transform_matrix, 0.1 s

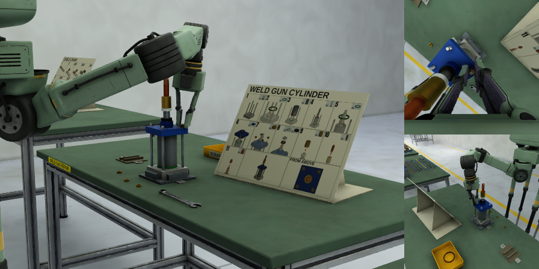R 702 39 171, -10 11 -99, 72 -68 -15, 13. Base. Camera -193 -1353 408, 56 81 -17, 82 -57 0
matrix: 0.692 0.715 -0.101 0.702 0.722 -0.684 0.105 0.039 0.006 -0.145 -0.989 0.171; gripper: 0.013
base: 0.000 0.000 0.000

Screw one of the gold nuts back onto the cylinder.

matrix: 0.958 0.267 -0.104 0.703 0.278 -0.955 0.105 0.036 -0.072 -0.129 -0.989 0.170; gripper: 0.010
